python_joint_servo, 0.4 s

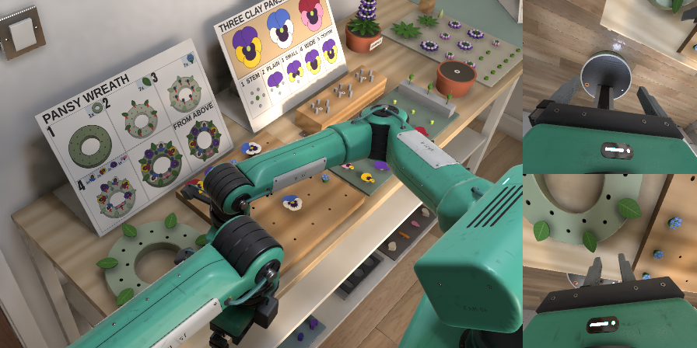R joints 68 42 -75 113 -105 96 -123, 522 -172 75, 1 1 -100, 18 -98 0, 32. L joints 93 21 -78 128 -80 99 -72, 359 22 232, -1 0 -100, 0 -100 0, 110. Torso joints 580. Base. Camera 144 382 1019, 34 -60 -72, -85 -53 4
right.servo_j([1.194, 0.742, -1.309, 1.971, -1.834, 1.668, -2.140])
right.gripper.move(0.032)
left.servo_j([1.617, 0.368, -1.358, 2.234, -1.389, 1.724, -1.256])
left.gripper.move(0.110)
torso.move(0.580)
base.move(0.000, 0.000, 0.000)

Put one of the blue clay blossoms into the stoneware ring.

right.servo_j([1.127, 0.992, -1.285, 2.155, -1.821, 1.617, -2.124])
left.servo_j([1.617, 0.368, -1.358, 2.233, -1.390, 1.724, -1.258])
